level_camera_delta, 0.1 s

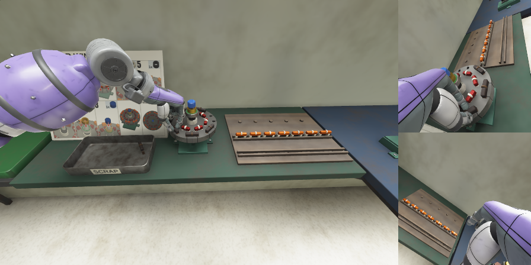R 419 69 207, 0 100 0, -4 0 100, 72, tips 15 -12 123, 15 106 124, 6 43 74, -10 40 66. L -76 283 352, 0 100 -1, -76 -1 -65, 0, tips 16 -39 124, 16 -59 125, 7 -44 69, -10 -41 61. Base. Head -3 41. Camera 384, 0 66 75, 100 0 0

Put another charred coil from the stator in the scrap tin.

R500500499500500500499t500500500i500500500m500500500r500500500 L499482499500500500500t503472486i505531484m500500498r500500498 B500500500
